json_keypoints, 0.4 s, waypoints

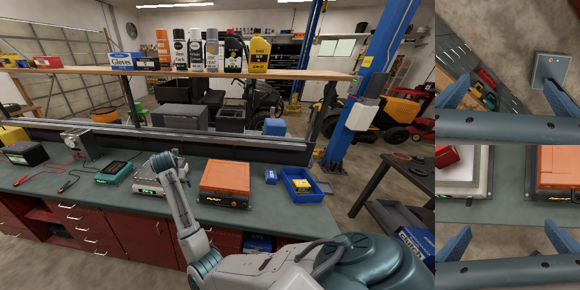R 666 -208 234, 34 -26 -91, -62 -79 0, 109. L 440 620 535, 0 0 -100, 0 -100 0, 110. Camera 128 -50 754, 70 -50 -51, -58 -81 0
{"right": {"points": [625.4, -177.0, 342.2, 705.5, -157.4, 233.7, 625.9, -258.9, 233.3]}, "left": {"points": [440.1, 620.6, 655.5, 439.9, 555.4, 535.6, 439.9, 685.4, 535.4]}}

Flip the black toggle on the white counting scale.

{"right": {"points": [623.5, -177.9, 344.2, 703.4, -158.4, 235.6, 623.7, -259.8, 235.4]}, "left": {"points": [440.2, 620.8, 655.3, 440.1, 555.8, 535.3, 440.1, 685.8, 535.3]}}
